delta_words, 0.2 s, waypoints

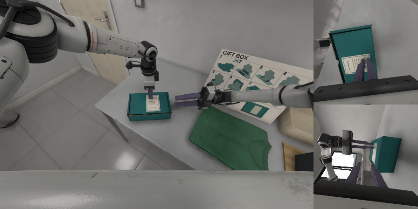R 105 426 327, -99 7 -7, 8 100 -3, 41. L -36 464 397, 0 100 1, -6 -1 100, 10. Base. Head 0 54. Camera 561, 0 81 58, 100 0 0

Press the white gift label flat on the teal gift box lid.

R right 44 up 11 away 4 tipaway 2 tipright 1 open 9 L left 6 down 10 near 1 tipaway 0 B500500500 E499500
